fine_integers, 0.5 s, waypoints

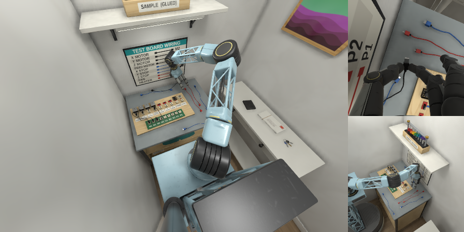R 845 -207 106, 5 -29 -96, -96 -28 3, 9, tips 0 -17 175, 30 95 176, 0 15 178, -30 95 176. Base. Camera 5 178 901, 50 -20 -84, -37 -93 0
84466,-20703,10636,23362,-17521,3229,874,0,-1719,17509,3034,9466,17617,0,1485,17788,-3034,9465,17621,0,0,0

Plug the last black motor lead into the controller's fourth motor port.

81165,-10636,23383,22721,-11588,9049,0,0,-76,16841,3034,9476,17609,0,-1045,16510,-3034,9459,17621,13,-1,-1
